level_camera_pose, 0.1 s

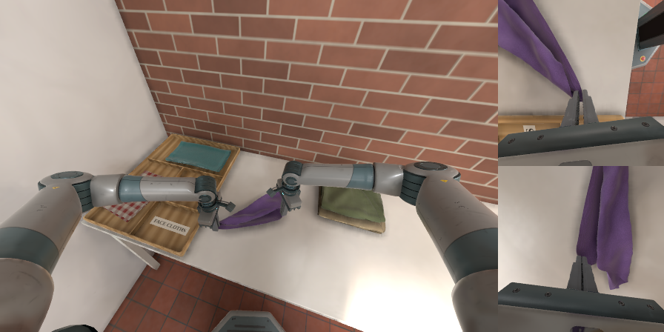R 155 721 421, 0 100 0, -28 0 96, 1. L -140 721 353, 0 100 0, -17 0 -99, 9. Base. Head 2 45. Camera 1584, 0 71 70, 100 0 0
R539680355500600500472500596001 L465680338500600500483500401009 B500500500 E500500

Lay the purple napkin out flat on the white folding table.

R539680355500600500472500596002 L465680338500600500483500401005
